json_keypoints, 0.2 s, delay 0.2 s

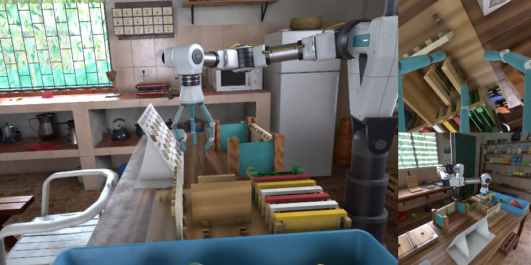R 567 18 194, -2 0 -100, -75 -66 1, 73, tips 0 -43 200, 37 22 199, -37 21 199. Base. Camera 423 960 496, 13 -96 -26, -99 -12 -4
{"arm": {"points": [568.8, 17.7, 313.9, 602.0, 48.3, 193.3, 531.5, -13.0, 194.6], "thumb": [0.0, -43.3, 199.6], "index": [37.5, 21.5, 199.3], "middle": [-37.1, 21.4, 199.4]}, "base": [0.0, 0.0, 0.000]}

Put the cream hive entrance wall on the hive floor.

{"arm": {"points": [589.1, 133.0, 303.9, 633.4, 148.9, 184.0, 544.9, 118.5, 183.8], "thumb": [0.0, -43.6, 199.7], "index": [37.4, 21.4, 199.3], "middle": [-37.4, 21.5, 199.5]}}
